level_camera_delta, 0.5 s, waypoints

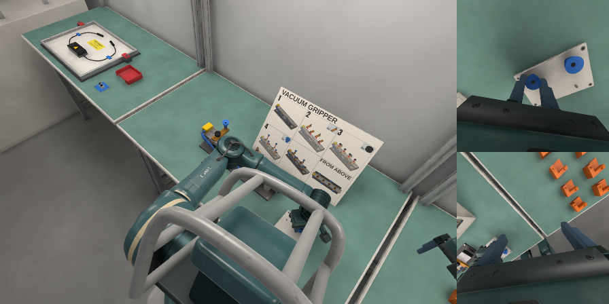R 503 647 131, 0 100 0, 32 0 -95, 110. L 265 893 336, 0 100 0, -99 0 -11, 28. Base. Camera 923, 0 80 60, 100 0 0

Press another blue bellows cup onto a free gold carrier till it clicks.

L495464510500498501472 B500500500
